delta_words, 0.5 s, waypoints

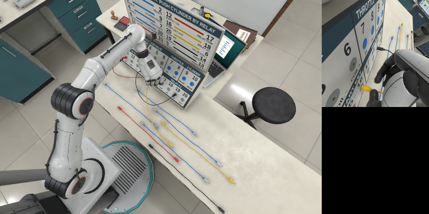R -87 793 487, -18 98 5, 65 16 -74, 7, tips 24 46 155, 25 88 157, 9 62 105, -14 57 94, -30 55 84. Base. Camera 892, -4 93 36, 100 5 0

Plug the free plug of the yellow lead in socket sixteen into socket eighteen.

R right 6 up 46 near 70 cw 11 tipright 4 close 1t500500500i500500500m500500500r500500500l500500500 B500500500
